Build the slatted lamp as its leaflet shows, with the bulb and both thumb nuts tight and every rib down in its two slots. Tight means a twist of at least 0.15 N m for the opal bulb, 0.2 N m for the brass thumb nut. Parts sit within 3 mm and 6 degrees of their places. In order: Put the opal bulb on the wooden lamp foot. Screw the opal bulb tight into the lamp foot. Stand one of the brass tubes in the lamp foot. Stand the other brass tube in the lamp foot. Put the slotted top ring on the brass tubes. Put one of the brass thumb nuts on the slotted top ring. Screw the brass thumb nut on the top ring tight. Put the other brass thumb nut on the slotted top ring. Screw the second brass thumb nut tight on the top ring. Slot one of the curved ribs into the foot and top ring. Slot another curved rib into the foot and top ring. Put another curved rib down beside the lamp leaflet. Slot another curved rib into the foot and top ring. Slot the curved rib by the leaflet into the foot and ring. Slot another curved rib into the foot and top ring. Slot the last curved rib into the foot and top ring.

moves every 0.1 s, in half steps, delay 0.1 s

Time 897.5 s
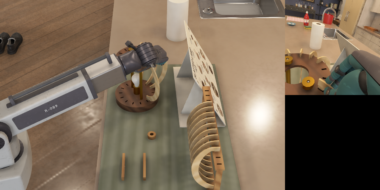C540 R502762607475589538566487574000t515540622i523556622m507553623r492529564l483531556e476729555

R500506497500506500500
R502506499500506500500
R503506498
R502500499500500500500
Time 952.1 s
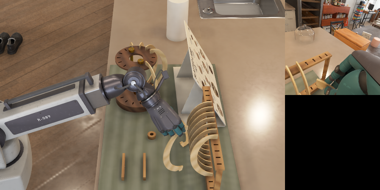C540 R525755506536590525556501417000t516541621i524556621m506556622r492529564l483531557e466720514

R494502536503464498500
R496502540503466498500
R498502543503466498500
R501502546502466499500
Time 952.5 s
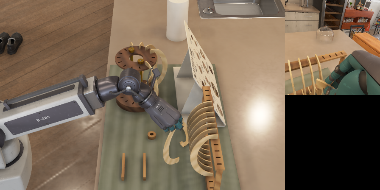C540 R523755514531589534573501432000t516541621i524556621m506556622r492529564l483531557e462721513

R503500552502466499500
R503500557503464498500
R503500559503464498500
R503502559502464499500
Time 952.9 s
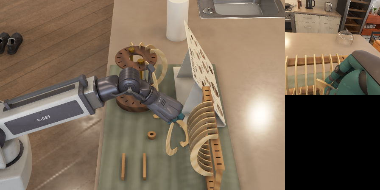C540 R523755526523588541588500452000t516541621i524556621m506556622r492529564l483531557e463721514

R504500561502466499500
R507498561502466499500
R507496561502466499500
R506496564502464499500
